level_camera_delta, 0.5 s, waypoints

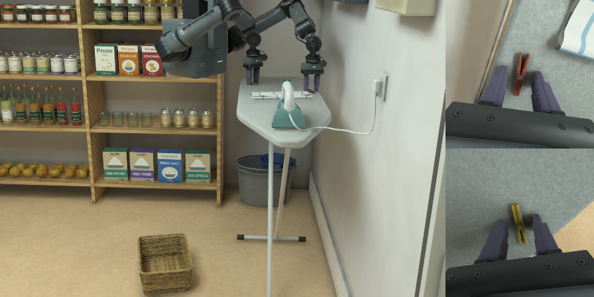R 152 489 2504, 0 100 0, -71 0 -70, 40. L 414 489 2337, 0 100 0, -98 0 -19, 40. Base. Camera 1383, 0 32 95, 100 -1 0

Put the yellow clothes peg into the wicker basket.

R500500500500500500469 L500500500499500500469 B500500500
